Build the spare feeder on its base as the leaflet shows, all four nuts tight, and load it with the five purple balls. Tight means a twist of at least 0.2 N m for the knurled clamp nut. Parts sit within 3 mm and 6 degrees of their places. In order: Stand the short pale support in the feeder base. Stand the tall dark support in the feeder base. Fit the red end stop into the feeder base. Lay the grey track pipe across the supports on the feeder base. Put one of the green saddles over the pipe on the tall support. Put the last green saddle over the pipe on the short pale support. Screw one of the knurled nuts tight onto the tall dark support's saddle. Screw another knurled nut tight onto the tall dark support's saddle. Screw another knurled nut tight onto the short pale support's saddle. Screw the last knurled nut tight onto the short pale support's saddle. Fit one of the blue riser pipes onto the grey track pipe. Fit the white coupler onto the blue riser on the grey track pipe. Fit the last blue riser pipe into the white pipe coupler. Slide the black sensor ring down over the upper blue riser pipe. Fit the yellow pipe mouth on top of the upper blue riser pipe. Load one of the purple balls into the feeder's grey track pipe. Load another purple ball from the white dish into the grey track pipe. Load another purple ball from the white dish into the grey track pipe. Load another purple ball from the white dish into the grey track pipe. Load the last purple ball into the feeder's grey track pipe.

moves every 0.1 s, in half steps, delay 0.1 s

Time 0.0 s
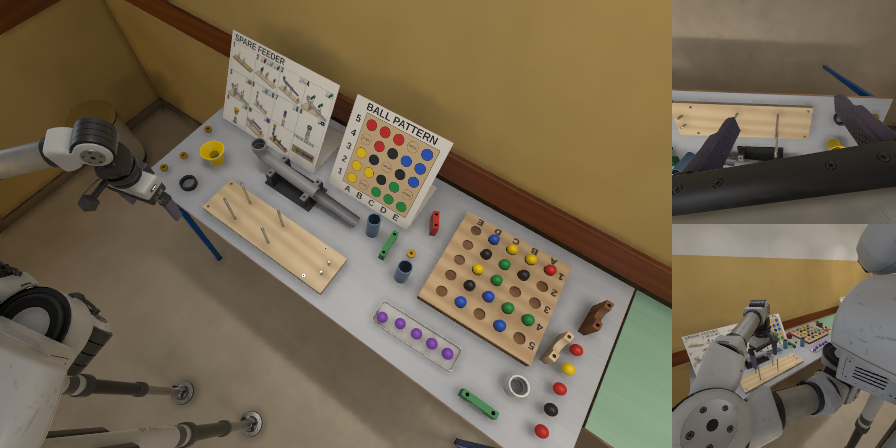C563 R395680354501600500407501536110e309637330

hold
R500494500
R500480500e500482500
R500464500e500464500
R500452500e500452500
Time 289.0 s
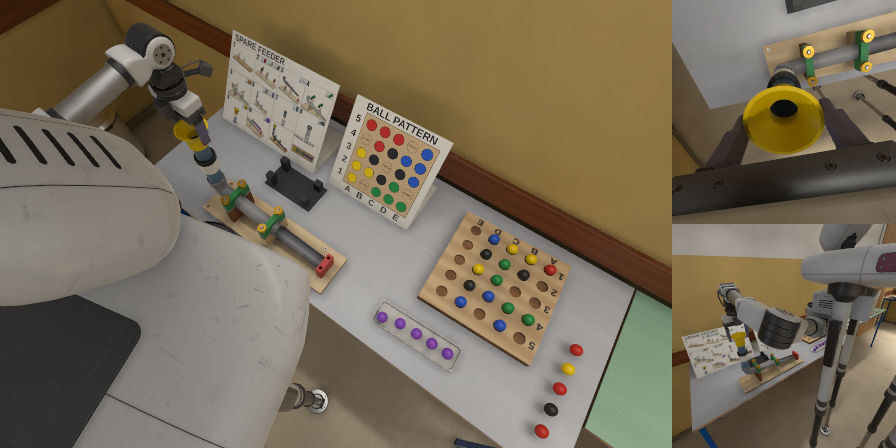C563 R413668400499600499580500440078e365624325

R500512500
R500512500
R500510500
R500500500
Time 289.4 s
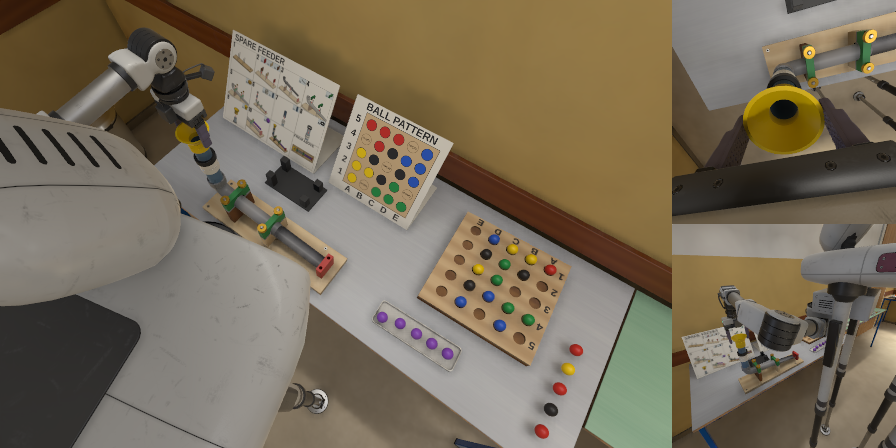C563 R413670400499600499580500440078e364626325

hold
hold
hold
hold
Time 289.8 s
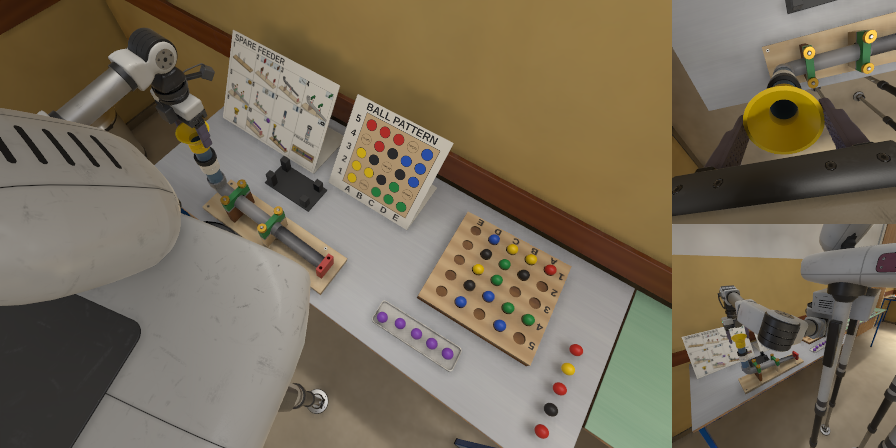C563 R413670400499600499580500440078e365626325

hold
R500500500500500500521
hold
hold
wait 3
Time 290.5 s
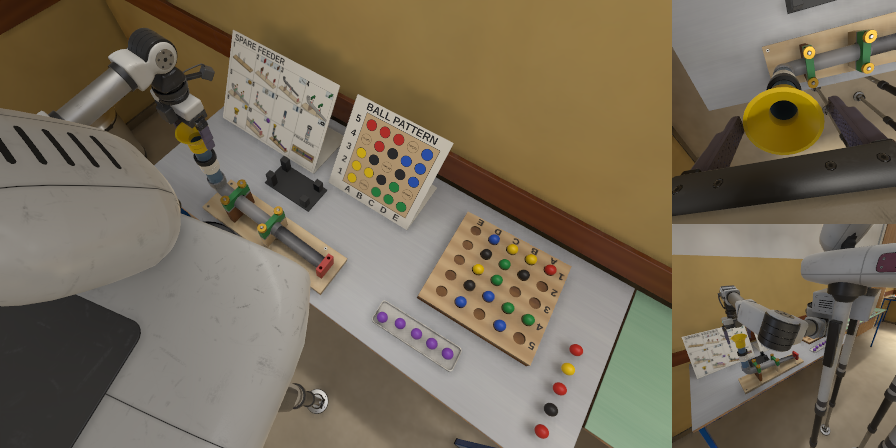C563 R413670400499600499580500440099e365626325

hold
R498486499
R498466499500500500460
R508442494500502500460
R522428487500506500460
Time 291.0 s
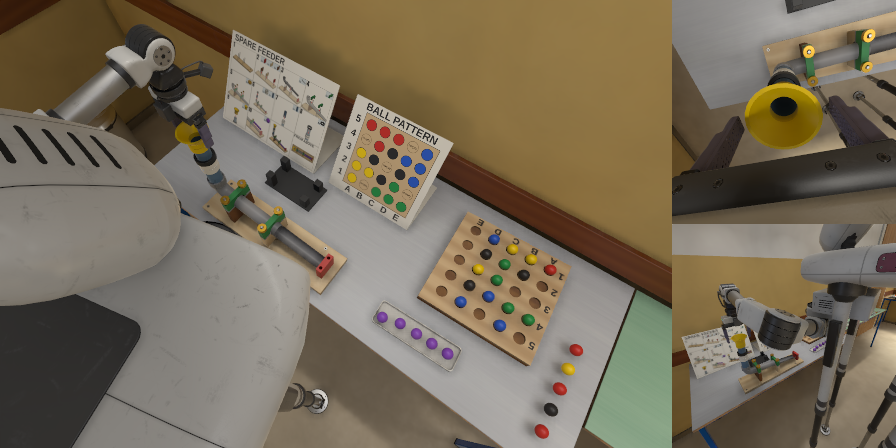C563 R413667400499600499580500440099e365624325

R550442469500514500460
R581472451500524500471
R601502436500530500500
R608520431498532499500
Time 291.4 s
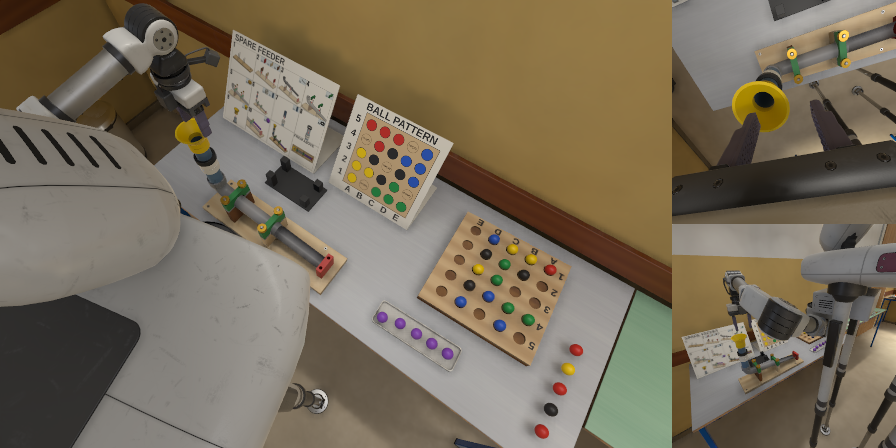C563 R423656393499600500574500433057e367618325

R609530430498532499500
R611534431498532499500
R611536431500532497500
R609540430500532497500e532514580
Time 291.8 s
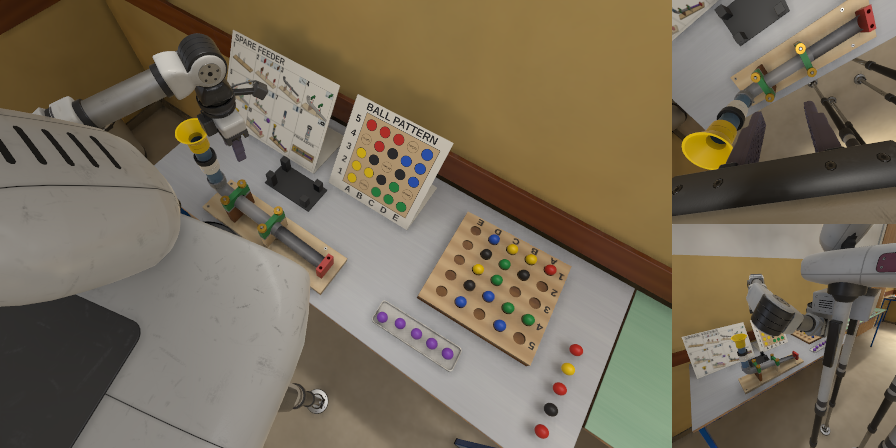C563 R449662377499600500554500416046e372617335

R608542431498530499500e543514594
R609544433498530499500e561520611
R606548433498532499500e578516613
R606550433500532497500e597526618
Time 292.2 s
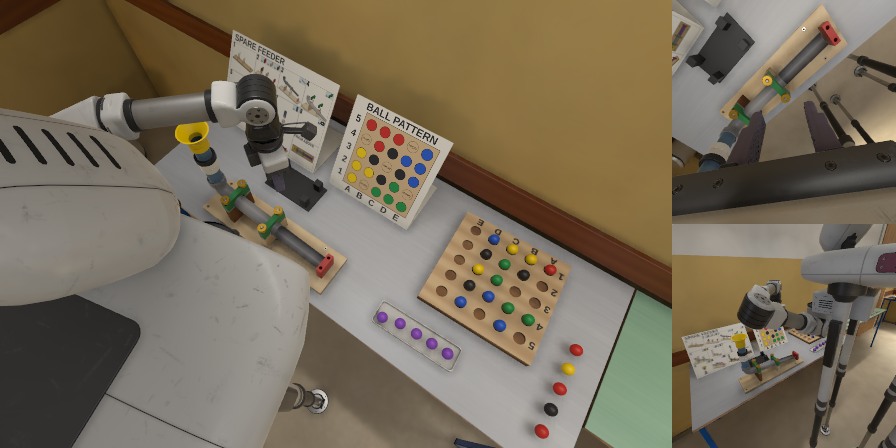C563 R468670365499600500537500407046e380619351

R605552434500530497500e615520612
R606554433500530497500e632506598
R604556433498530499500e645520591
R602558435500530500500e656530582
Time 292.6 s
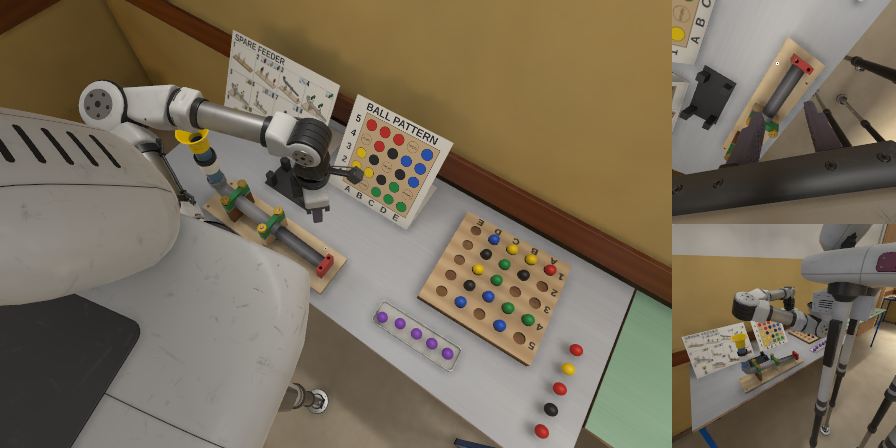C563 R493682349499600500513500401046e411623379

R601562436500530497500e661522557
R600564438500530497500e661516536
R592574441500526497500
R581590448498522499500
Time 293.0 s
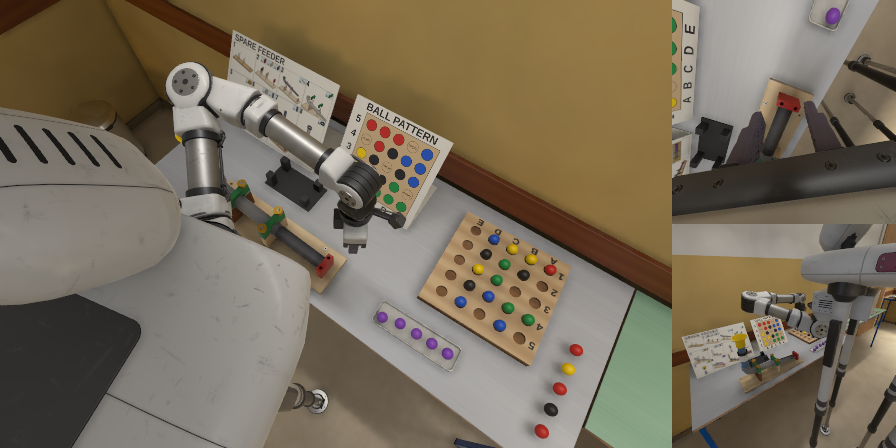C563 R511693338499600500494500400046e437626387

R563606459498518499500
R547618469500514497500
R530616480500508497500
R516606490500504497500
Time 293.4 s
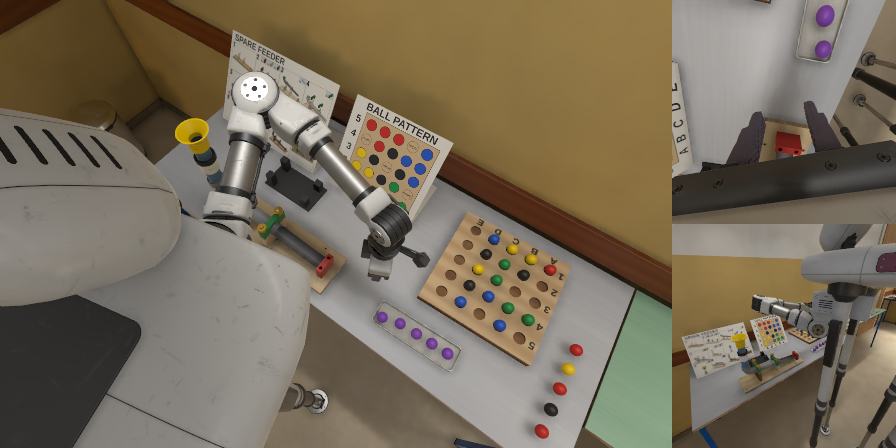C563 R526718328499600500480500402046e465638389

R507582498
R501554498500502500500
R500528500
hold
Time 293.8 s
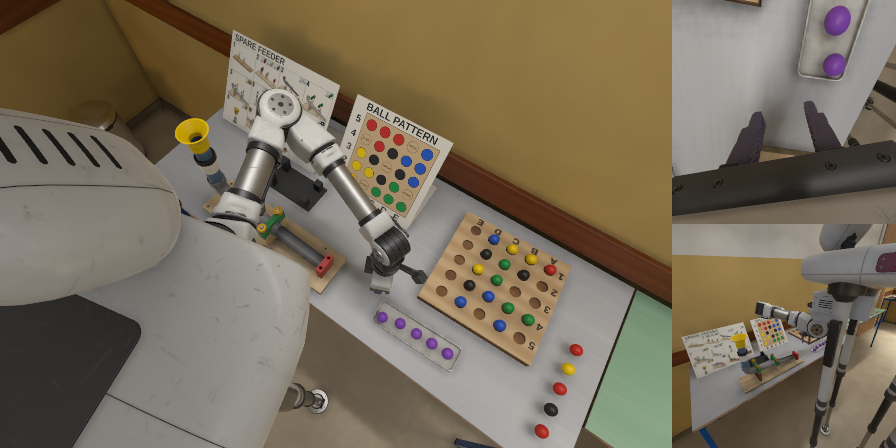C563 R527733327499600500478500402046e469645389

hold
R500500500
hold
B496496503
B486489508
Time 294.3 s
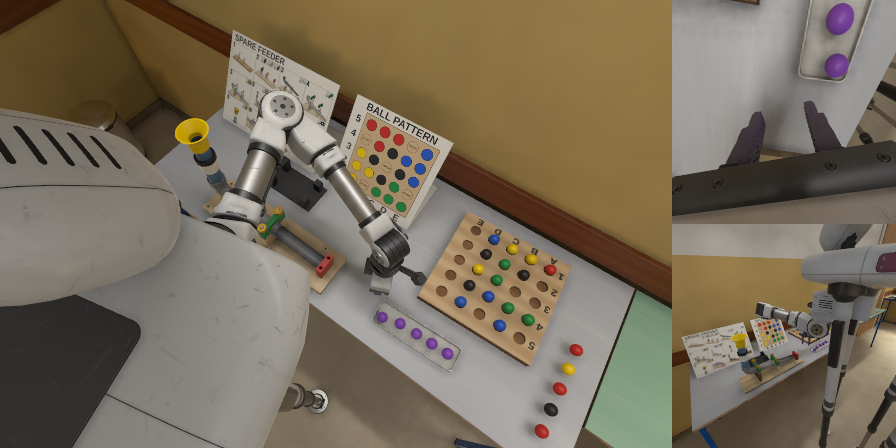C563 R528734328500600500478500402046e469645389

B474479515
B465470521
B460465524
B460465524
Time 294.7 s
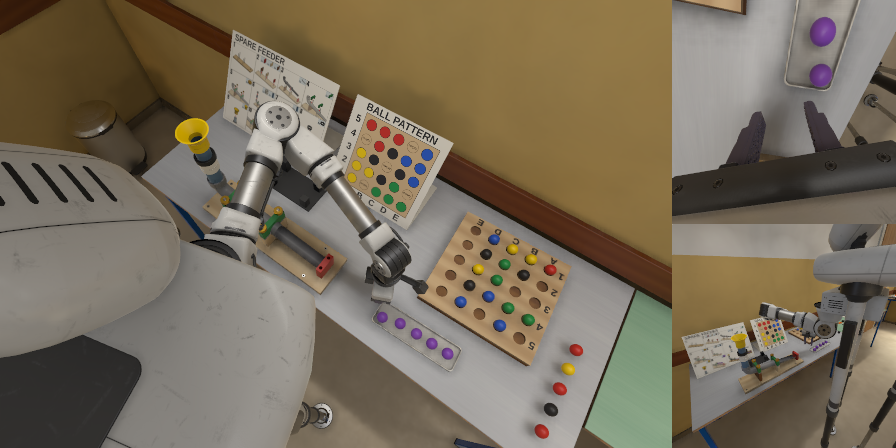C563 R528733318500600500483500402046e466645375

B464469521
B473477517
B485487510
hold
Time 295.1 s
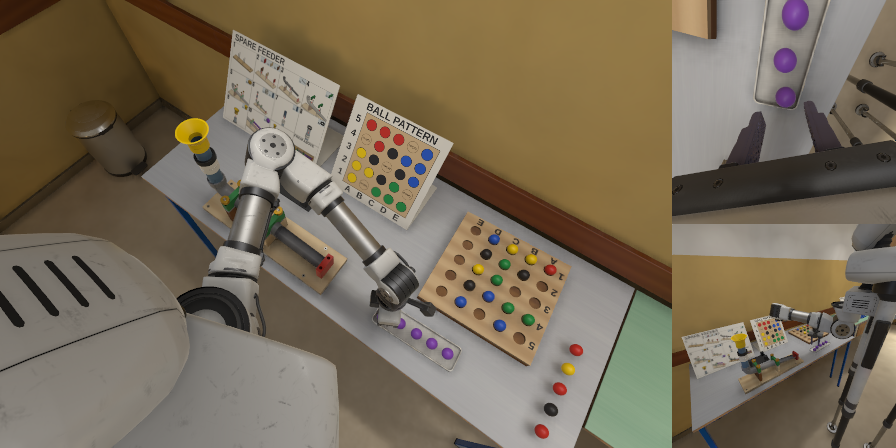C563 R530733307500600500488500401046e465645363

hold
hold
hold
hold
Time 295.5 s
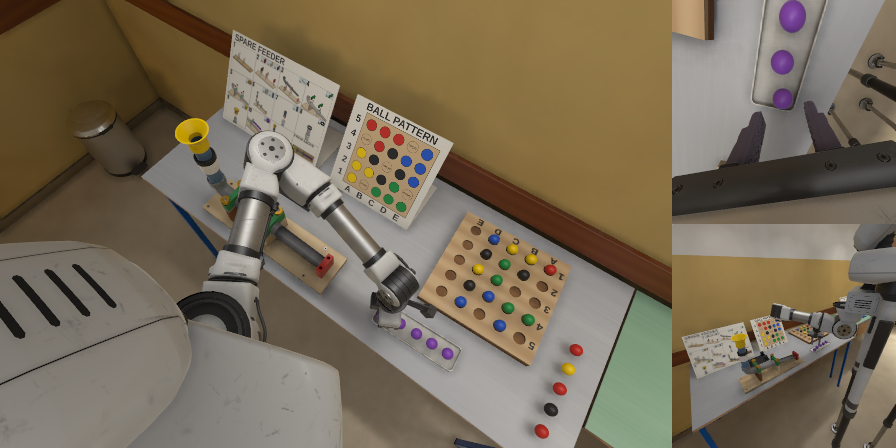C563 R530734307500600500488500401046e465645362

hold
hold
R499514502
R497530503
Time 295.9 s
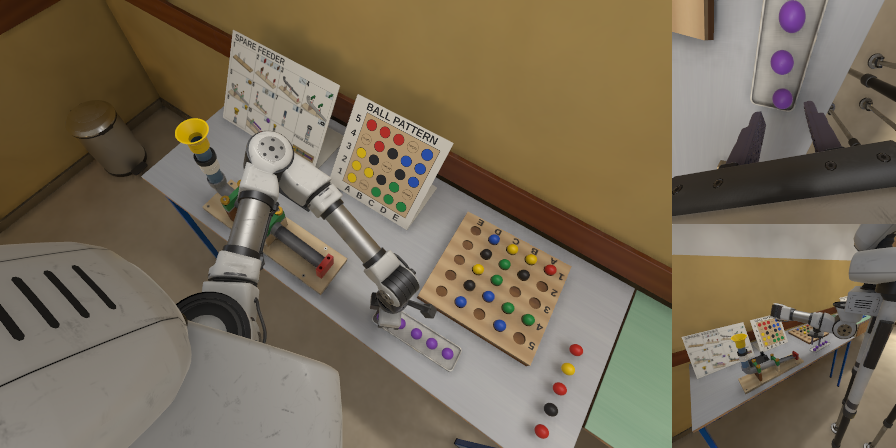C563 R530735307500600500488500401046e465646362

R497546503
R499554502
R500546500
R500532500
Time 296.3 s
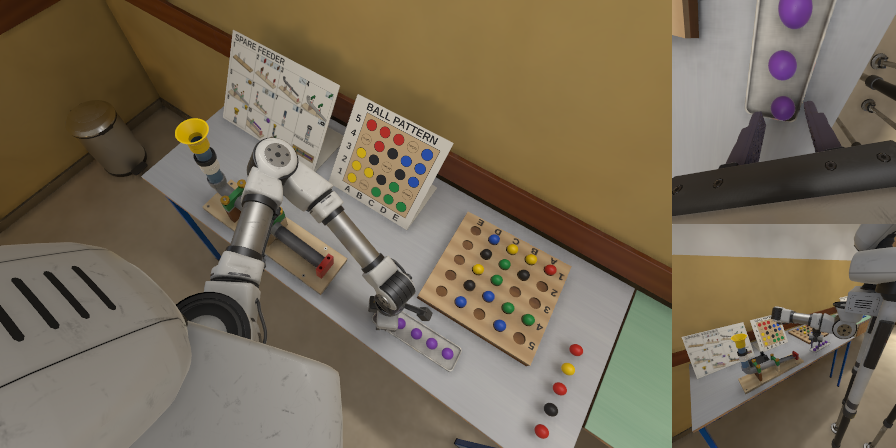C563 R530745308499600500488500401046e467652362

R500516500
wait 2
R500500500500500500460
R500500500500500500460
R500500500500500500460
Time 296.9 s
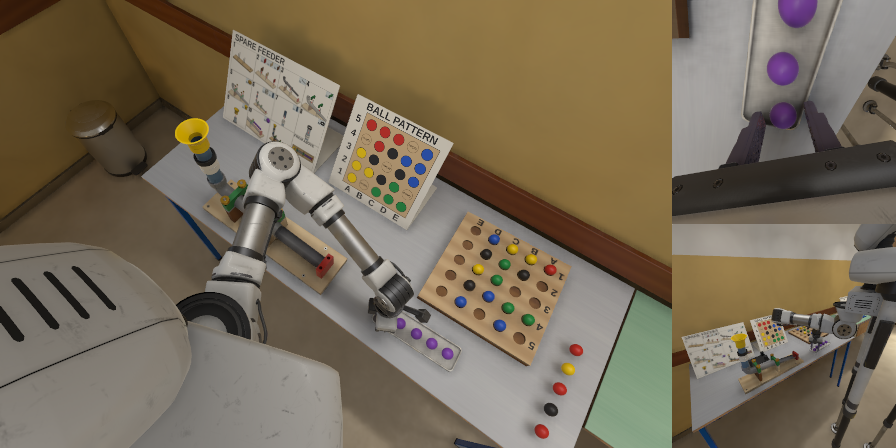C563 R530747308500600500488500401046e467653362

hold
R500500500500500500460
R500500500500500500471
hold
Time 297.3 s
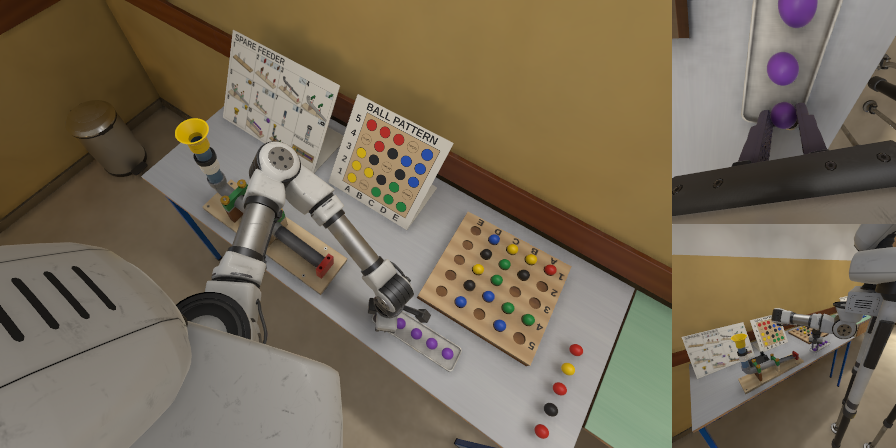C563 R530747308500600500488500401028e467653362

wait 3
R499482502
R495462506500502500500
R476440522500508500500
R454426542500516500500
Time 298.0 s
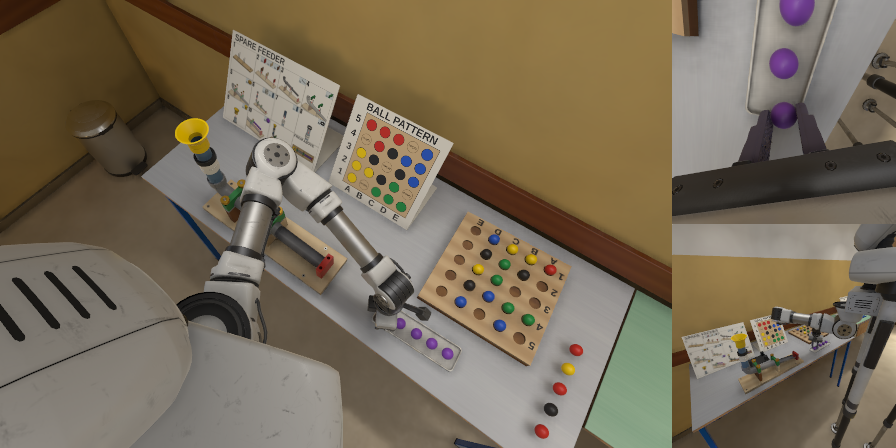C563 R528740310500600500486500401028e463648363

R433428558500522500500
R421438569500526500500
R414454577500530500500
R409466580500532500500
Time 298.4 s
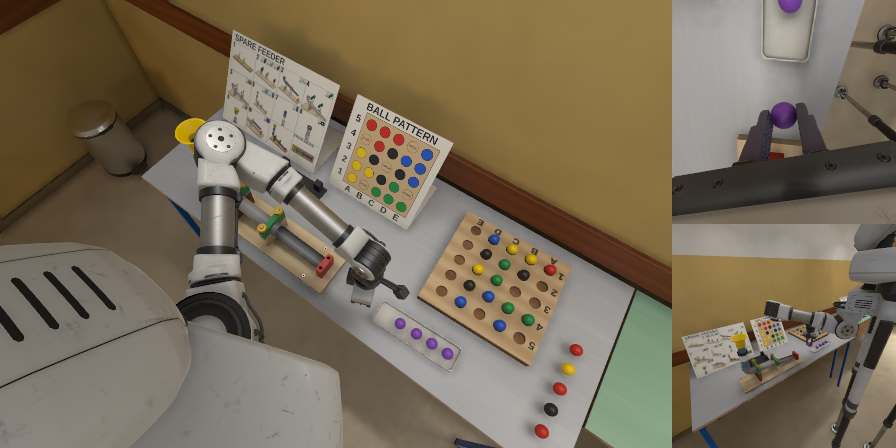C563 R514727321501600500471500404028e444637361

R408480582500532500500
R409490580500532503500e376480448
R418500572500528503500
R431506560502524501500
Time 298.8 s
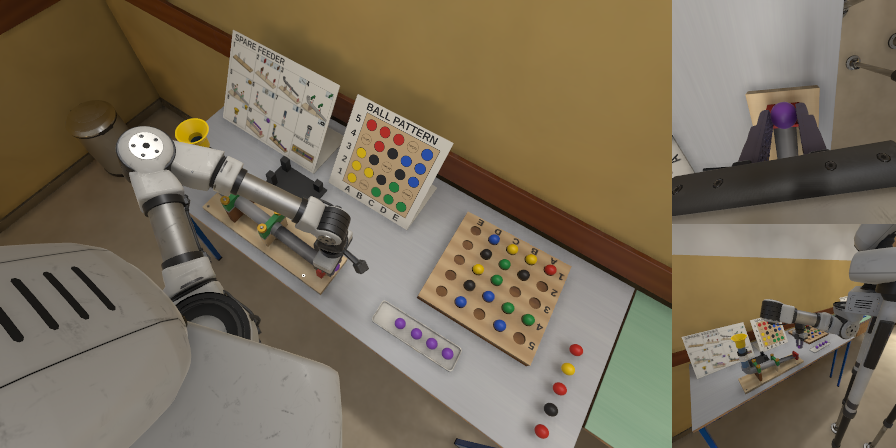C563 R493723340500600500448500415028e410629349

R453506544500518500500
R470506530500510500500
R486504514500504500500
hold
